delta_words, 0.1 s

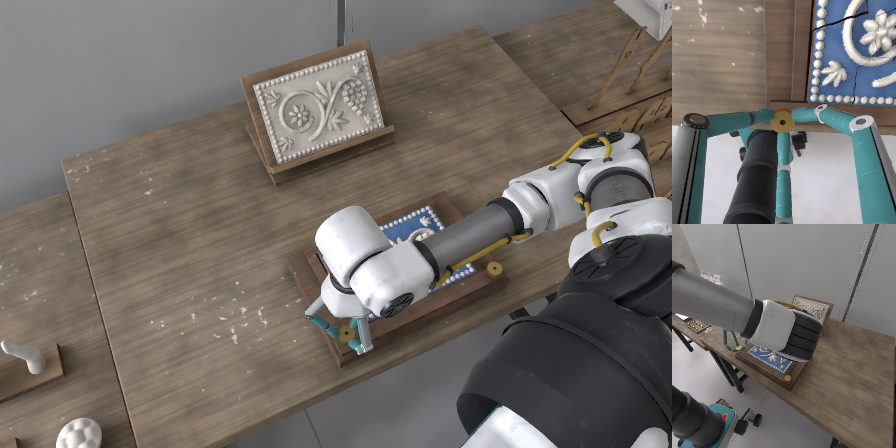R 23 917 378, 0 100 0, 100 0 -4, 21, tips 0 -19 199, 14 8 200, -14 8 199. Base. Camera 997, 0 84 55, 100 0 0

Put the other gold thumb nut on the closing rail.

R down 3 near 1 ccw 8 close 15t500513496i484488494m516489494 B500500500
